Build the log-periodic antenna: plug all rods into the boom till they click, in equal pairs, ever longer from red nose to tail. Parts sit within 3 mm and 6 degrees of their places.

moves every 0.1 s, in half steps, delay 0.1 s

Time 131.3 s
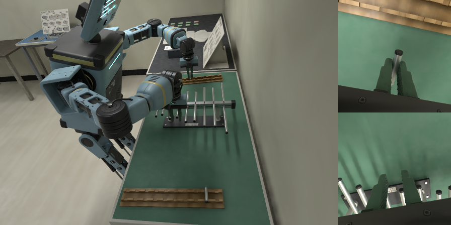C538 R491666443500600500401500511024e446604383 L512680568501600501600499495010e463611627

R528534406499498498500e463512470 L433472422
R529536408e466508475 L432474421498502501500
R529536408 L432476421499504503500
R528538406500500500500 L433478422499504503500
R531534407 L433476422e537484451
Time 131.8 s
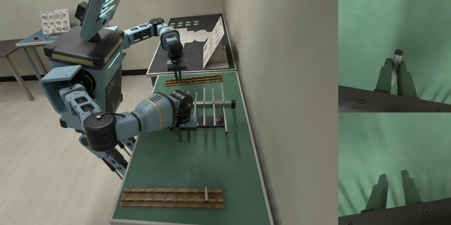C538 R499676417500600500401500510024e437608375 L493672547500600500600500492010e468608621

R529534408500498500500 L432478421500504500500e540482441
R529534408 L432480421e540486434
R530532405 L433480422498504501500e537486426
R528532406501500497500 L433484422e535488420
R530528405 L430488422e533490410
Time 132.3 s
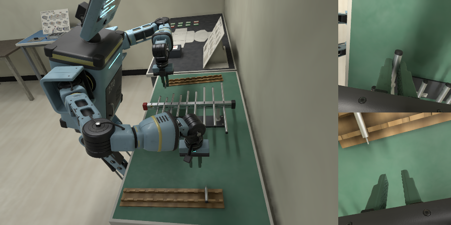C538 R507686390499600500400499509024e434613373 L474666525500600500599500489010e479604604

R531520404 L431488419500502500500
R526518417 L440494432
R520510440 L457496452498502501500
R512502468499498498500 L476498472
R505498489 L492500491
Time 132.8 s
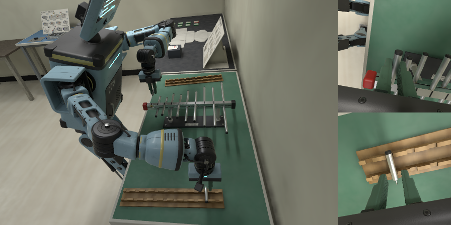C538 R513690369500600500400500509024e438617376 L459664507501600500599499487010e486602580

L497500499
hold
hold
R501514497 L502522499
R500528493 L502544499
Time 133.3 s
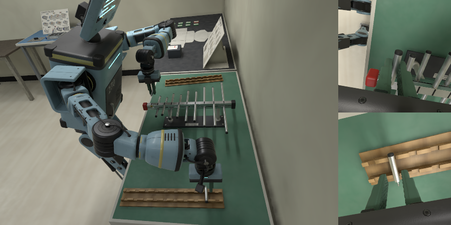C538 R513690368500600500400500508024e439617377 L458664507501600500599499488010e486602579

R501538494 L502554499
R502536499e511510509 L502552499
R500528500e509506506 L501540497500500500500
R500518500500500500476 L499526496
L500514493
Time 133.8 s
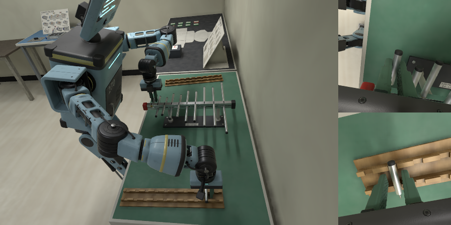C538 R513699367500600500400500508024e441620379 L458677506500600500599500488010e487610577

L499504491
L498500489
L498500487
R500502500 L499500484
L498500482
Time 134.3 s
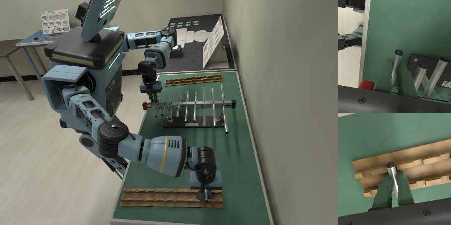C538 R513700367500600500400500508010e441621379 L458678503500600500599500487010e487612574

L499500484
L498500487
L499500491e500494490
hold
hold
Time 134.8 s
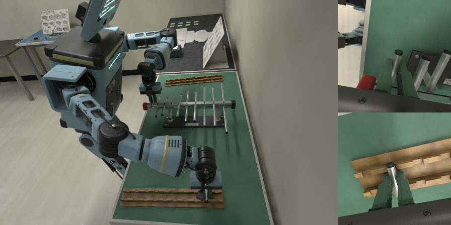C538 R513700367500600500400500508010e441621379 L458678501500600501599500488010e487611571

hold
hold
L501502497
L501502502
L502502503
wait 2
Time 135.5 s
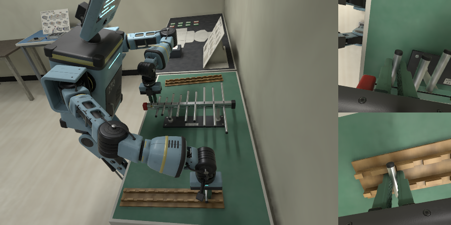C538 R513700367500600500400500508010e441621379 L458678501500600500599500488010e487611571

L502502503500500500515
L502502503500500500509
hold
hold
R500496500 L499496498
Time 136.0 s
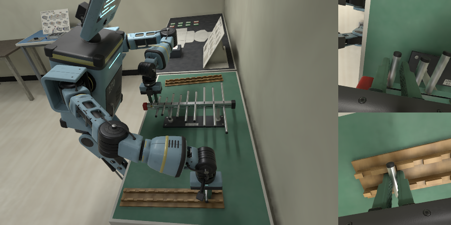C538 R513700367500600500400500508010e441621379 L458679502500600500599500488019e487611572

R500480500 L499488498
R498462504 L500476500
R483450528 L499460503
R469448555499500503500 L499448503
R458454570499500506500 L504446509
